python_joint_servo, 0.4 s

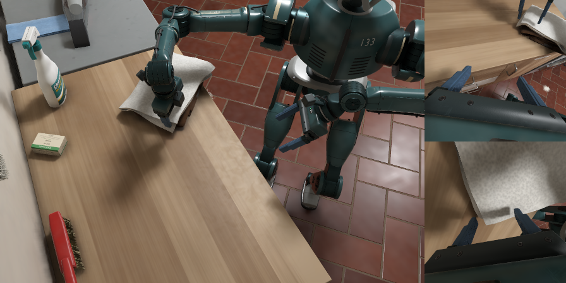R joints 92 70 -81 88 96 -114 -67, 410 -435 69, -24 2 -97, -97 4 24, 80. L joints 111 23 -100 109 -85 38 -162, 423 -100 125, 21 -67 -71, -95 -30 0, 101. Torso joints 310. Camera 1099 -91 940, -57 -18 -80, -32 95 2
right.servo_j([1.605, 1.221, -1.410, 1.542, 1.681, -1.986, -1.172])
right.gripper.move(0.080)
left.servo_j([1.939, 0.405, -1.751, 1.911, -1.477, 0.671, -2.832])
left.gripper.move(0.101)
torso.move(0.310)

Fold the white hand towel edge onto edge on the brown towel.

right.servo_j([1.571, 1.233, -1.418, 1.560, 1.672, -1.945, -1.171])
right.gripper.move(0.079)
